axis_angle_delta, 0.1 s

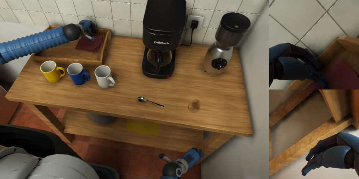R 319 -635 615, 21 -37 -91, 70 -59 40, 15, tips 15 27 144, 23 56 142, 6 56 142, -11 57 138. L 884 46 885, 37 -1 -93, -93 2 -37, 34, tips 15 -20 145, 23 -67 142, 5 -72 143, -11 -68 137. Camera 29 -385 1667, 53 11 -84, 17 -99 -2

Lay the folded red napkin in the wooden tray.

right position: 0.0 0.0 0.0; rotation: 0.62 0.63 0.47 0.1; gripper: 1.5; thumb: 0.0 0.0 0.0; index: 0.0 0.0 0.0; middle: 0.0 0.0 0.0
left position: -1.1 0.5 -0.7; rotation: 0.00 1.00 0.00 8.1; gripper: 4.8; thumb: -0.1 1.7 -0.3; index: 0.0 -0.1 0.0; middle: 0.1 0.3 -0.1; ring: 0.0 0.0 0.0
